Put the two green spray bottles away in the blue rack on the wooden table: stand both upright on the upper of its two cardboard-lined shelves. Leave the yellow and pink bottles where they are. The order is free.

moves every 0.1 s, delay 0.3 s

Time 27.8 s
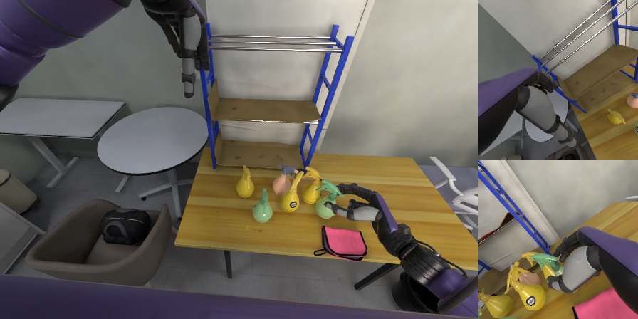C544 R600679369427538557562500578060t526537717i541622719m511625719r483570616l462568604e678632188 L464562402500600500493500400168t526518716i537318718m507317719r478316713l451319680e356543340

Rt500504500i500495500m500496500
Rt500504500i500495500m500496500
Rt500504500i500495500m500496500
Rt500504500i500495500m500496500
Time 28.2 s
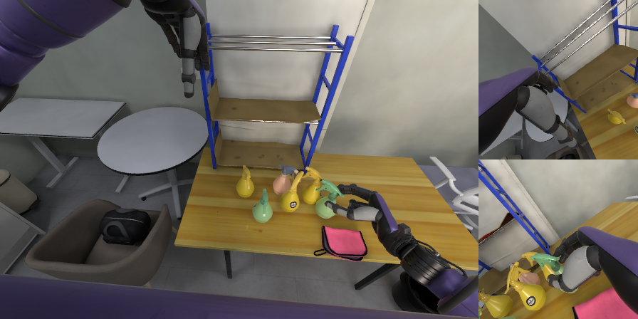C544 R600679369427538557562500578049t526542717i541615719m511619719r483570616l462568604e678632188 L464562402500600500493500400168t526518716i537318718m507317719r478316713l451319680e356543340

Rt500504500i500495500m500496500
Rt500504500i500495500m500496500
Rt500504500i500495500m501496500
Rt500504500i500495500m501496500
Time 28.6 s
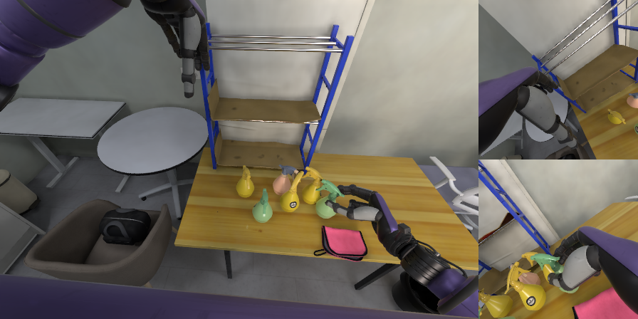C544 R600679369427538557562500578039t527547717i541609720m511614719r483570616l462568604e678632188 L464562402500600500493500400168t526518716i537318718m507317719r478316713l451319680e356543340

Rt500504500i500494500m500496500
Rt499499500i500500499m500496500
Rt500504499i500497499m500499500
Rt501513497i499494498m500496498r500501496l501501497
